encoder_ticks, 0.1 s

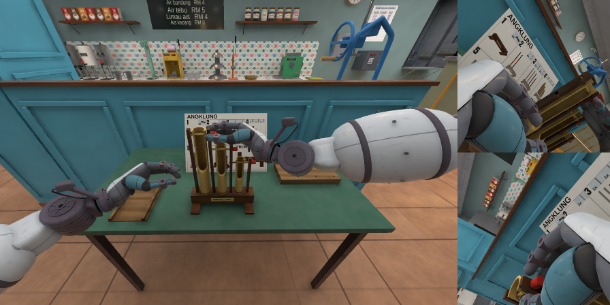R joints 147 48 -124 125 137 27 52, 693 52 309, -1 100 0, 100 1 -8, 26, tips 21 35 153, 34 81 154, 9 81 154. L joints 38 69 -16 127 142 -13 13, 618 176 203, 1 -100 -1, -100 -1 0, 20, tips 21 -38 153, 30 -78 154, 5 -78 155. Torso joints 292. Base. Head 0 33. Camera 263 0 522, 84 0 -55, 0 -100 0
3718,2599,639,3474,3606,2355,2645,26,21,35,153,34,81,154,9,81,154,2481,2828,1867,3491,3666,1901,2195,20,21,-38,153,30,-78,154,5,-78,155,292,0,0,2048,2049,2425

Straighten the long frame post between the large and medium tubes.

3718,2598,638,3475,3607,2355,2644,26,21,36,153,34,80,154,9,79,154,2481,2828,1867,3491,3666,1901,2195,20,21,-38,153,30,-79,154,5,-78,155,292,0,0,2048,2049,2425
